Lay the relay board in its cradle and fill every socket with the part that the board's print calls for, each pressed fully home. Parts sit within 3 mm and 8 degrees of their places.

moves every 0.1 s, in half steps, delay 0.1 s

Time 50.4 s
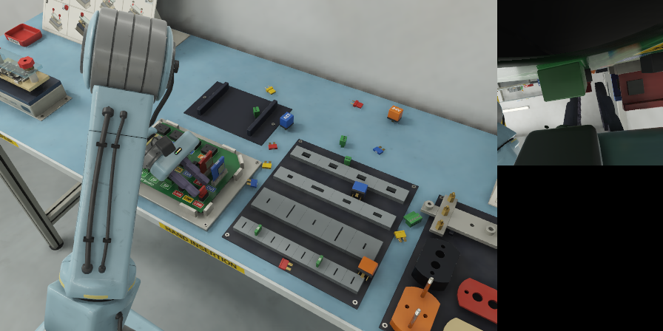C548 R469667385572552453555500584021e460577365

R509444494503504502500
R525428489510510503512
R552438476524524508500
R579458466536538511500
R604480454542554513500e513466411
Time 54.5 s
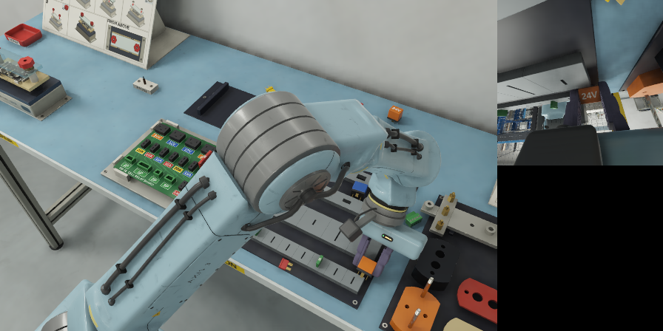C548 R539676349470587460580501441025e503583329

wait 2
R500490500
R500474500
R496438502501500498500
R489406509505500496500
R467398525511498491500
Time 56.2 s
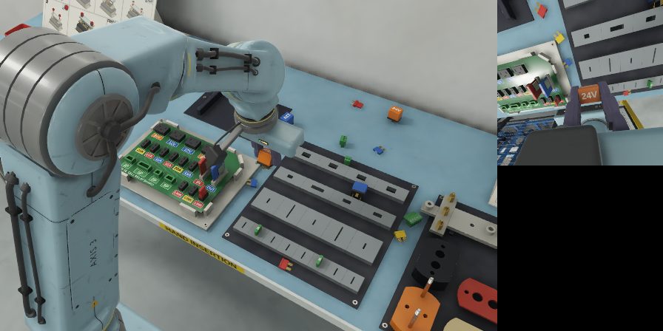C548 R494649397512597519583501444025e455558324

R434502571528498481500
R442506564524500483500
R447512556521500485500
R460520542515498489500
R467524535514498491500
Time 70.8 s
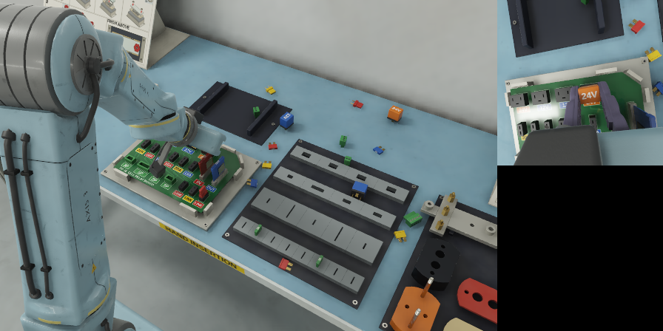C548 R470667421531581550585500448025e447563344

R502504504
R500502503
R498502503
R497504500
R497504500
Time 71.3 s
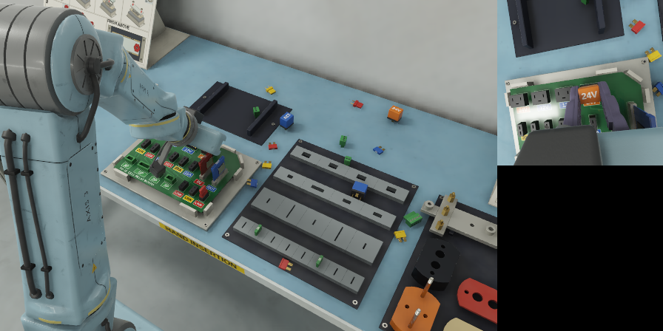C548 R470667421531581550586500448025e447563344

R494504501
R493504500
R490504500
R489504502
R486504502
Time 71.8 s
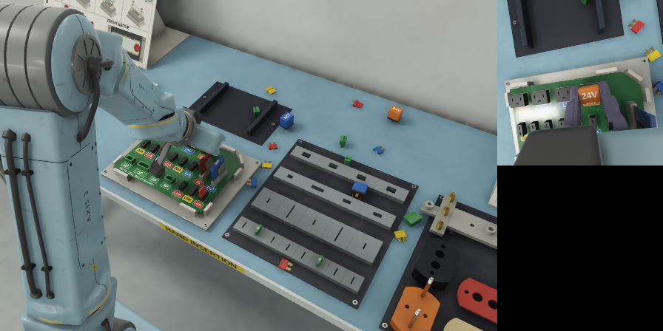C548 R470667421532581550585499448025e446563344

hold
R488506503
R490506503
R496506502
R499506502
R502504501
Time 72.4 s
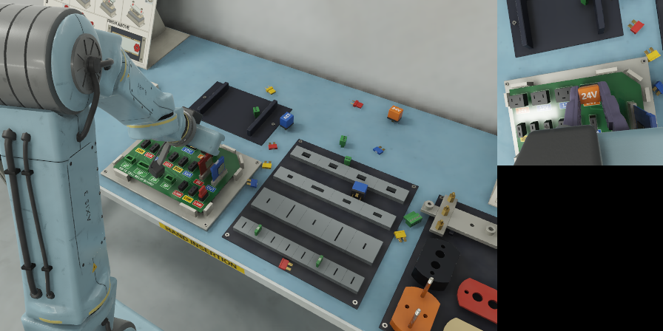C548 R470667421531581550585499448025e447563344

R504504501500500503500
R504504501
R504504501499502502500
hold
hold
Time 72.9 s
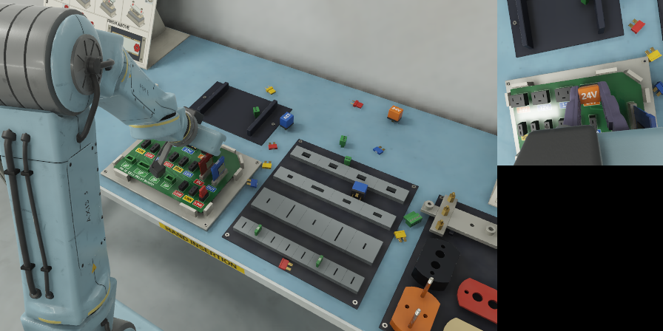C548 R470667421531581550585500448025e447563344

R502504501
R500504503
R499504504
R501504506
R500504507
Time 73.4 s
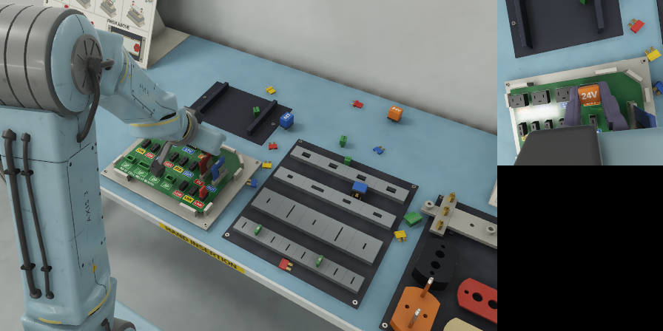C548 R470667421531581549585500447025e447563344

R499504509
R500504510
R501504513
R499502514
R501502516
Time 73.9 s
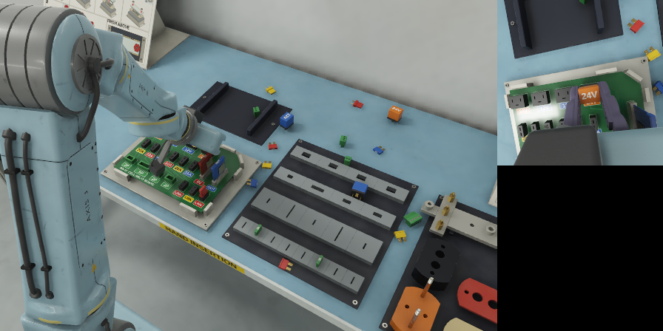C548 R470667421531582548584499447025e447563345

R501502513504500501500
R500500507504502501500
R500500503
R500500500502502501500
R500500497
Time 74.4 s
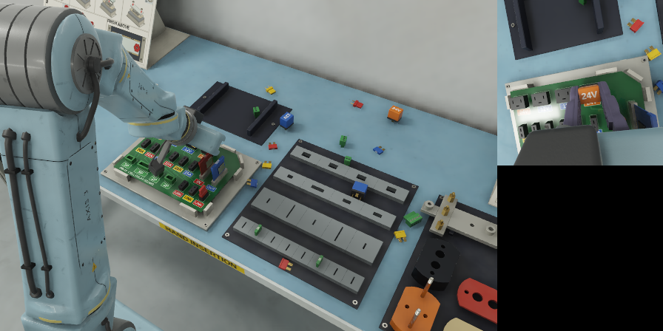C548 R470667421532581549584500445025e446563345

R499502494
hold
R500504497
R500506497498498499500
R500506500
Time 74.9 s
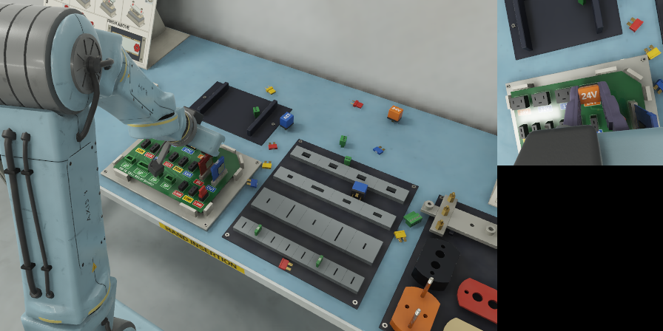C548 R470667421532581550584500446025e446563344

R500506500499498502500
R501506498499498502500
hold
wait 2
R500506500499498502500
R502506501
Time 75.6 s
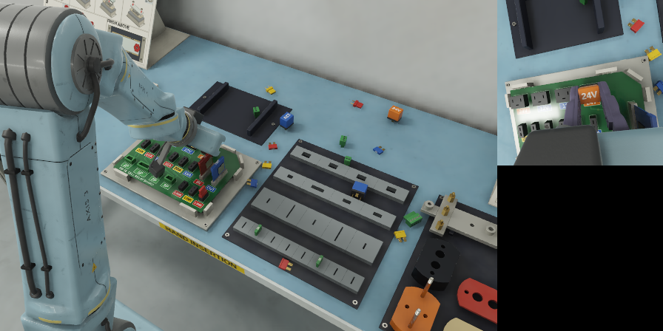C548 R470667421531581550585500447025e447563344

R504504501
hold
R506506502
R508504503
hold
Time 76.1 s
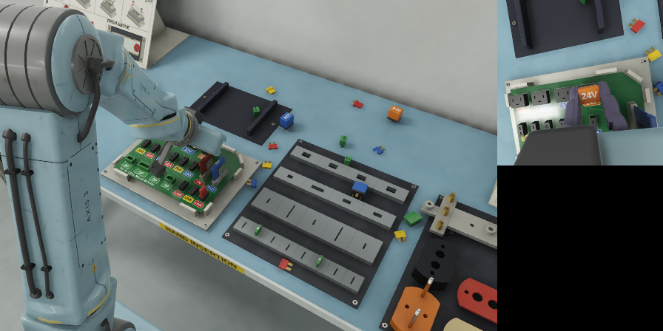C548 R470667421530581550585500447025e447563344

R509504501
R510504503
R513504502
R514504501
hold
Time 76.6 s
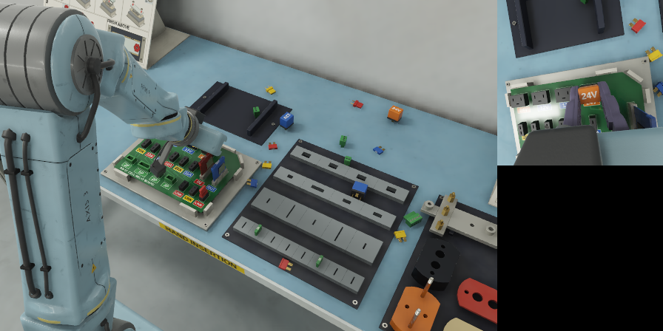C548 R470667421529581550585501448025e447563344

hold
R513506499
R510510500
R510512500
R510516500
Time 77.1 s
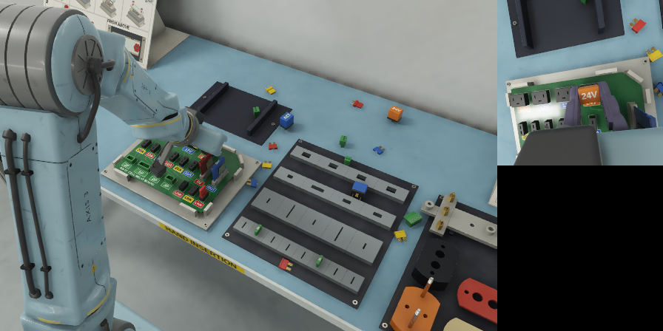C548 R470667421530581550585501448025e447563344

R511518498
R511518498
hold
hold
R508508499
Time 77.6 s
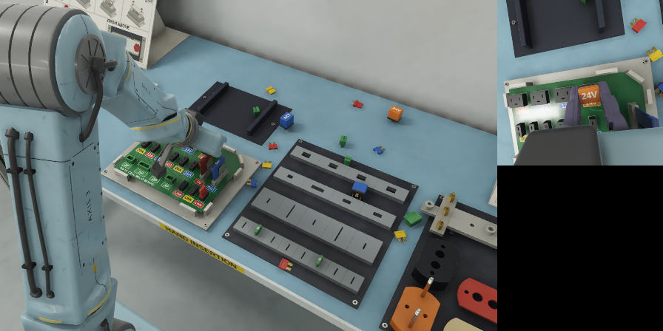C548 R470668421530581551585501448025e448563345

R507502497497502500514
R504502498498502499506
hold
hold
R507500497
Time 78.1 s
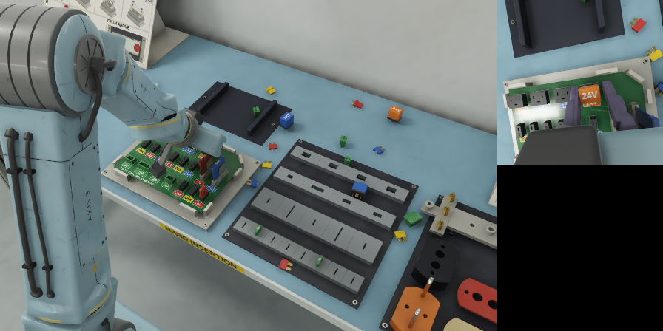C548 R470668421531581550585500448031e447563345

R504490498
R500478500
R502464501
R503456502499500502500e506488467
R504458501496500502469e518490468
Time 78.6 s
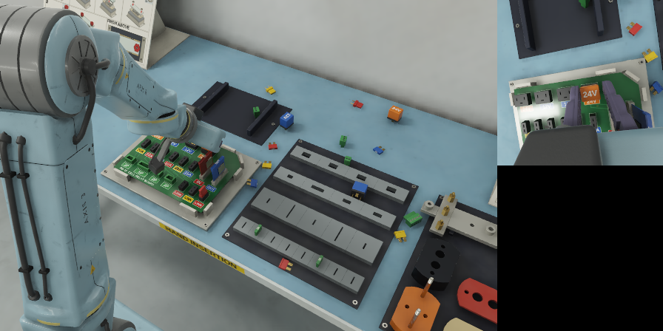C548 R470663421531581550585500447031e447561340

R504474498488502506500e527496480
R502492497483502510500e533502492
R502498497481500513500
R504498495478500514500
R505500494469500519500
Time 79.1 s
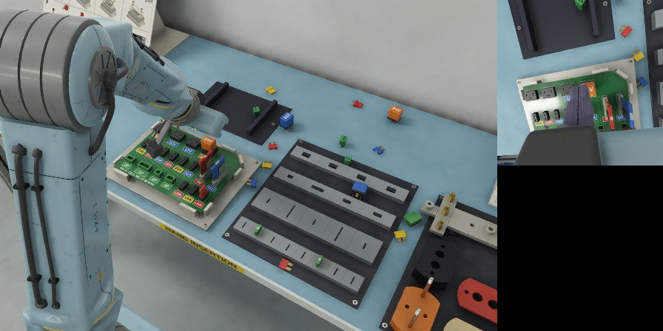C548 R471658420523590536584500446000e455561337

R506504492460502525500
R506506492457502528500e545524537
R505506494461502526500
R504506495469500519500
R504506495484500508500
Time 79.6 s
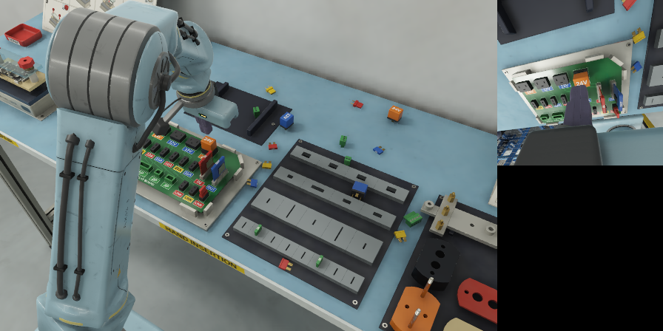C548 R472659418503600505583500445000e466567346

hold
R501502498
hold
R500500500499500502500
R500500500
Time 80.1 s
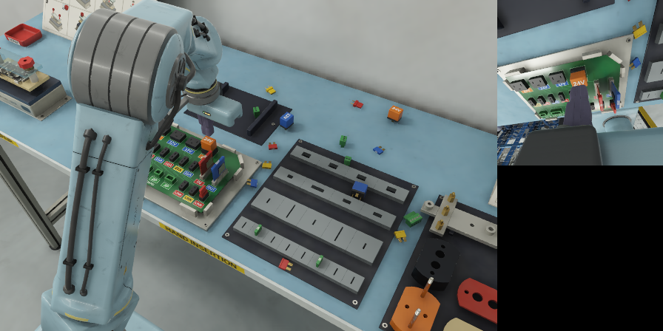C548 R473659418501600500583499445000e467568347

hold
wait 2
R500502500
R500508500
R501512498
R501512498
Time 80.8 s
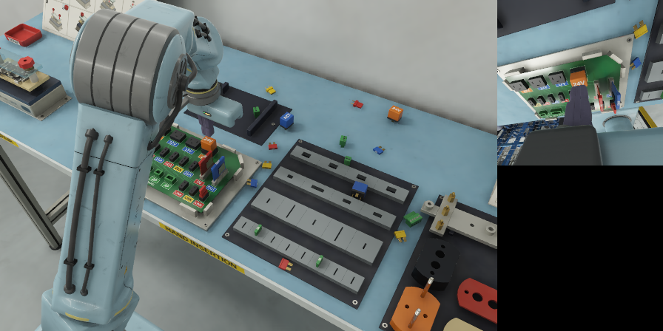C548 R473660418501600500583499445000e467568347

R500508500
R500506503
R502506501
R500508500
R498508499
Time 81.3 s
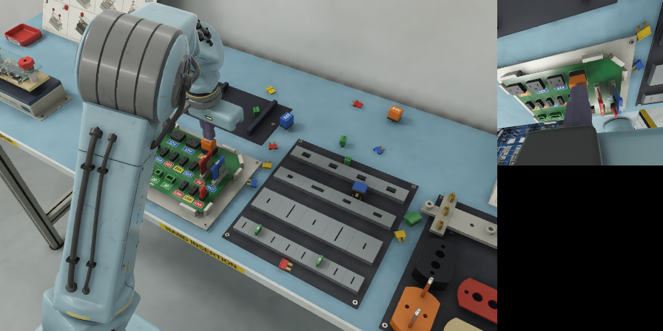C548 R473662418501600500583499445000e468569348

R500506497
R500504497
R500504500
R500506500
R500506500
